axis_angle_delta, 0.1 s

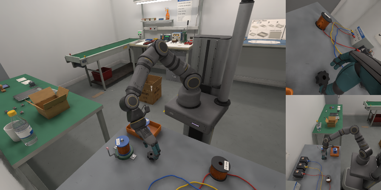R 494 79 48, 0 0 -100, 17 98 0, 53, tips 13 6 105, 20 72 106, 6 73 105. Base. Camera 758 351 539, -58 -64 -51, -70 71 -8

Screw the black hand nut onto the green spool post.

position: 0.0 0.0 -0.9; gripper: 5.4; thumb: 0.0 0.0 0.0; index: 0.0 0.0 0.0; middle: 0.0 0.0 0.0
base: 0.0 0.0 0.0
